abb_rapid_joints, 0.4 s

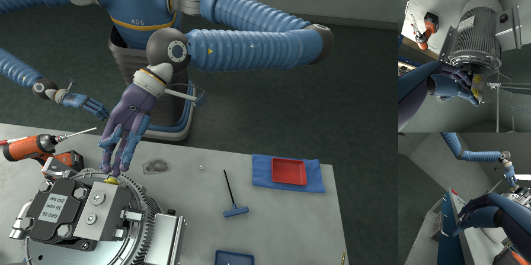R joints 102 67 -117 133 6 9 63, 510 -100 41, 13 60 -79, 17 77 61, 30, tips 15 19 144, 23 64 142, 6 64 142, -10 65 137. L joints 110 55 -76 112 64 -52 -91, 850 225 474, 100 0 6, -4 68 73, 36, tips 15 -13 144, 24 -65 142, 6 -65 142, -9 -31 71. Torso joints 202. Camera 955 380 837, -46 -5 -88, -13 99 1
T_ROB_R: MoveAbsJ [102.0,67.0,-117.1,132.9,6.1,9.4,63.2], vmax, fine, tool0;
T_ROB_R: g_MoveTo 29.8;
T_ROB_R: Set_thumb [14.6,19.1,144.4];
T_ROB_R: Set_index [22.9,63.9,142.4];
T_ROB_R: Set_middle [5.9,63.8,142.1];
T_ROB_R: Set_ring [-10.5,64.9,137.3];
T_ROB_L: MoveAbsJ [110.4,55.3,-76.1,112.1,64.0,-52.1,-90.9], vmax, fine, tool0;
T_ROB_L: g_MoveTo 36.4;
T_ROB_L: Set_thumb [14.9,-13.4,144.3];
T_ROB_L: Set_index [23.9,-64.6,142.5];
T_ROB_L: Set_middle [6.0,-65.0,141.6];
T_ROB_L: Set_ring [-8.6,-31.4,70.8];
Set_torso [201.9];

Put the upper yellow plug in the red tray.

T_ROB_R: MoveAbsJ [101.7,66.9,-117.0,132.9,6.1,9.4,63.1], vmax, fine, tool0;
T_ROB_R: g_MoveTo 29.6;
T_ROB_R: Set_thumb [14.5,18.5,144.4];
T_ROB_R: Set_index [22.8,64.1,142.4];
T_ROB_R: Set_middle [5.9,64.3,142.7];
T_ROB_R: Set_ring [-10.5,65.2,137.4];
T_ROB_L: MoveAbsJ [121.9,48.7,-89.6,111.5,55.9,-77.7,-121.8], vmax, fine, tool0;
T_ROB_L: g_MoveTo 25.2;
T_ROB_L: Set_thumb [15.0,-20.2,144.8];
T_ROB_L: Set_index [23.4,-62.1,141.5];
T_ROB_L: Set_middle [6.0,-62.6,141.1];
T_ROB_L: Set_ring [-8.6,-31.4,69.3];
Set_torso [203.1];
